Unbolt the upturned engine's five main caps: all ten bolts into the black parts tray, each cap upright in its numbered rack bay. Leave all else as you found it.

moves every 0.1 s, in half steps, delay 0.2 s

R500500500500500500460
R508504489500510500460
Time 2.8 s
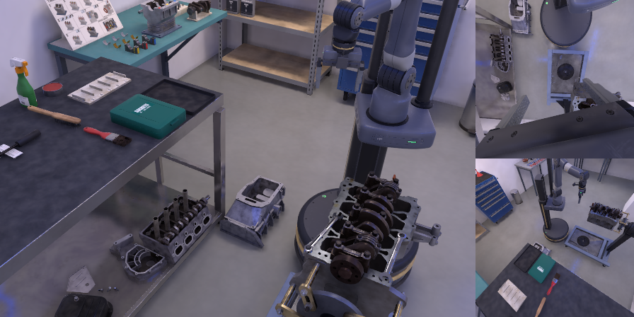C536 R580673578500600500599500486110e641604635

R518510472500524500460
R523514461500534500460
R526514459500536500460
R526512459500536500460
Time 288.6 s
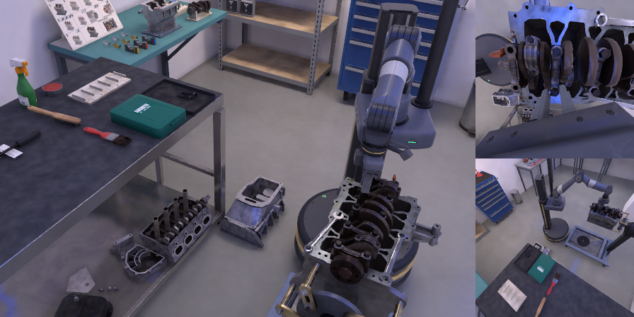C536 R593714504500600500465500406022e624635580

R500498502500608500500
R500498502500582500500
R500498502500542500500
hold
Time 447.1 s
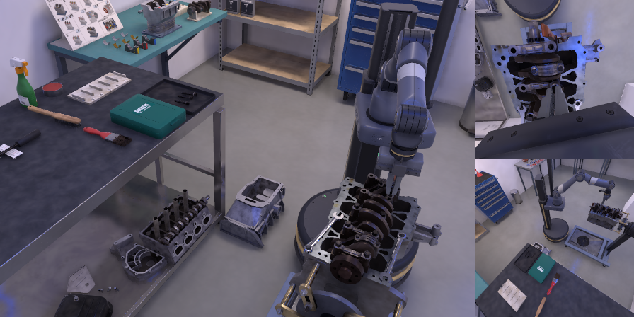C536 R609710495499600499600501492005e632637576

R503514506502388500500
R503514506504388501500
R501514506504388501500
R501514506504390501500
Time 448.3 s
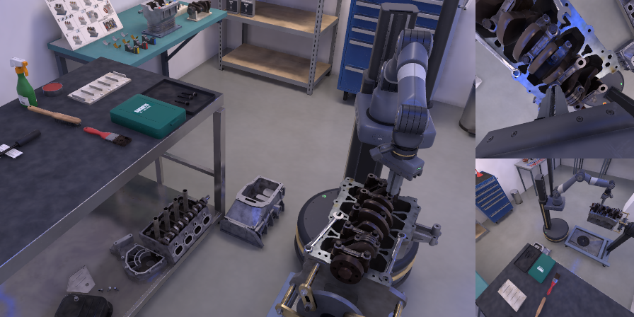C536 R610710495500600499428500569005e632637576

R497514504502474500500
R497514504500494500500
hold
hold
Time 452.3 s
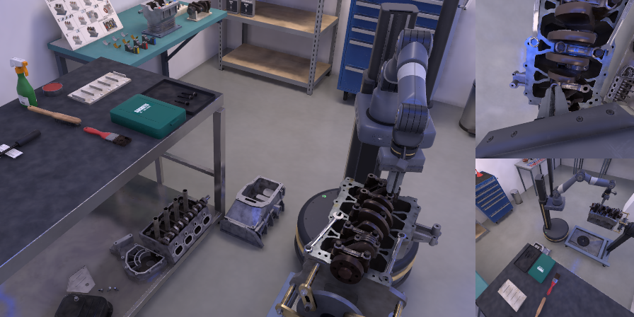C536 R609709495500600500400500506006e632637576

hold
R500514502
hold
hold
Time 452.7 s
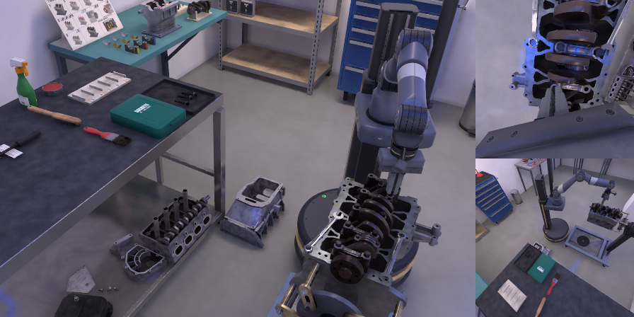C536 R609710496499600499400499507006e632637576

R500514502500484500500
R500514502500464500500
R500514502502432500500
R500514502502404500500
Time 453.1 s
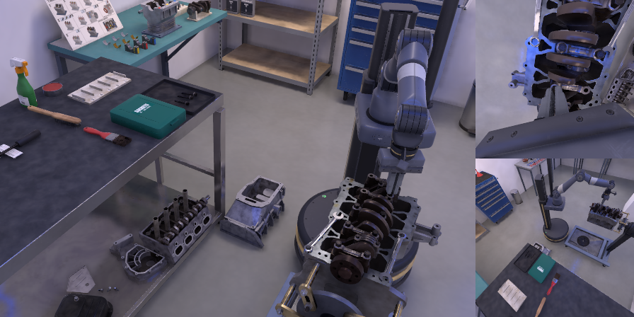C536 R609710496499600499400499495006e632636576

R500514502502392500500
R502514502502388500500
R502514502502388500500
R502514502502388500500
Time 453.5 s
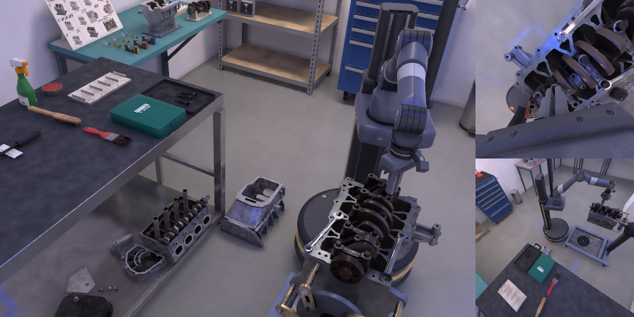C536 R609710496499600499431499428005e632637576

R502514502502388500500
R502514502502388500500
R502514502502388498500
R502514502502388498500
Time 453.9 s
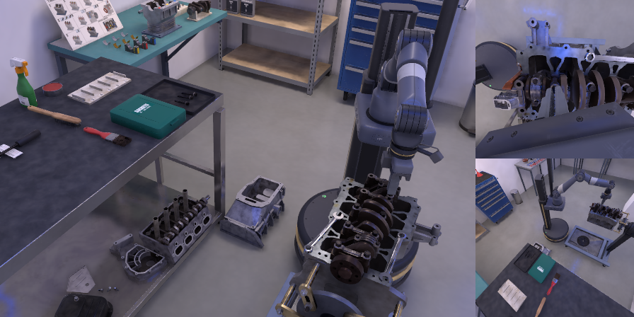C536 R609709495499600499516499401005e632637576

R504514503500390500500
R504514503500386500500
R504514503502388500500
R503514504502386500500
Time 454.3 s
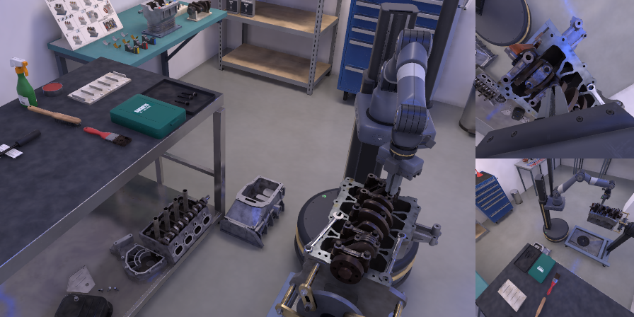C536 R609709495499600499576500436005e632637576

R503514504502388500500
R503514504504390501500
R503514506504388501500
R503514506502388500500
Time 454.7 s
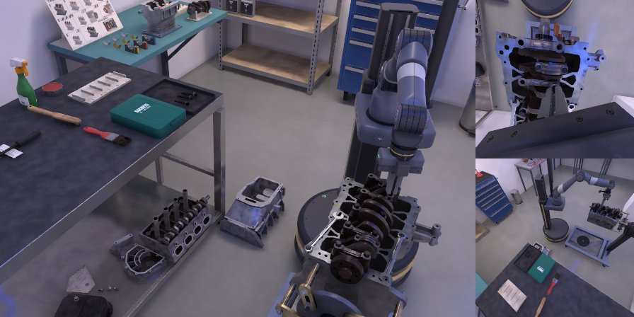C536 R609709495499600499599501512005e632637576

R501514506502388498500
R501514506504388501500
R501514506502388500500
R501514506502388500500
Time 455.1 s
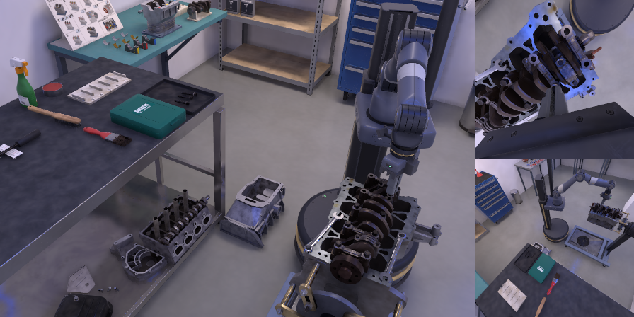C536 R609709495499600499550501587005e632637576

R501514506502388500500
R499514506502390500500
R499514506502388500500
R499514506502390500500
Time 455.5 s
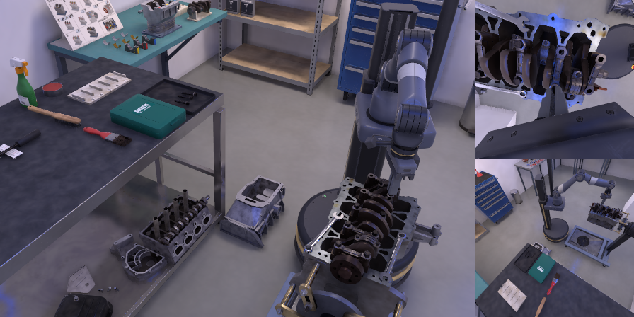C536 R610709495500600499480501598005e632637576

R499514504502388500500
R499514504502396500500
R499514504502434500500
hold
